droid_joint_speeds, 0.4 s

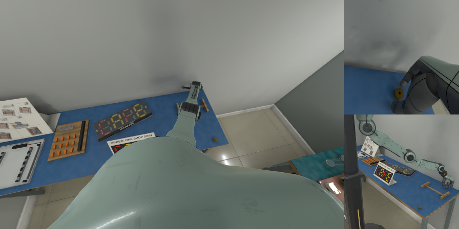R joints 32 49 26 -4 -38 7, 745 -402 22, 0 0 -100, 81 -59 0, 25, tips 19 25 149, 19 87 150, 8 53 89, -13 48 80. Torso joints 698. Base. Camera 96 -18 863, 50 -14 -86, -26 -96 0

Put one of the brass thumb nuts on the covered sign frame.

[0.00, 0.03, -0.09, 0.00, 0.05, 0.00, 0.78, 0.000, 0.000, 0.000, 0.000, 0.000, 0.000, 0.000, 0.000, 0.000, 0.000, 0.000, 0.000, 0.000, 0.000, 0.000, 0.000]
